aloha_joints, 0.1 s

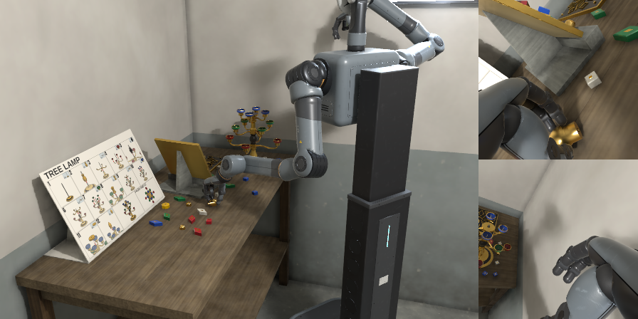R joints 26 94 28 128 104 -97 40, 422 -291 643, 0 1 -100, 99 16 1, 58, tips 17 10 123, 27 84 124, 6 84 124, -13 40 66. L joints -29 12 3 107 2 -40 13, 381 418 29, 5 7 -100, -96 -28 -7, 26, tips 16 -26 123, 25 -67 124, 6 -69 124, -13 -42 56. Torso joints 829. Base. Camera -1132 1181 810, 81 -48 -34, -51 -86 -2
[-0.507, 0.206, 0.058, 1.870, 0.041, -0.692, 0.232, 0.27, 0.016, -0.026, 0.123, 0.025, -0.067, 0.124, 0.006, -0.069, 0.124, -0.013, -0.042, 0.056, 0.446, 1.639, 0.480, 2.229, 1.817, -1.697, 0.702, 0.60, 0.017, 0.010, 0.123, 0.027, 0.084, 0.124, 0.006, 0.084, 0.124, -0.013, 0.040, 0.066, 0.829, 0.000, 0.000, 0.000]

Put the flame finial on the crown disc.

[-0.507, 0.206, 0.058, 1.870, 0.041, -0.693, 0.232, 0.33, 0.016, -0.021, 0.123, 0.026, -0.072, 0.124, 0.006, -0.073, 0.124, -0.014, -0.041, 0.058, 0.446, 1.639, 0.480, 2.228, 1.817, -1.696, 0.702, 0.60, 0.017, 0.010, 0.123, 0.027, 0.083, 0.124, 0.006, 0.084, 0.124, -0.013, 0.040, 0.066, 0.829, 0.000, 0.000, 0.000]
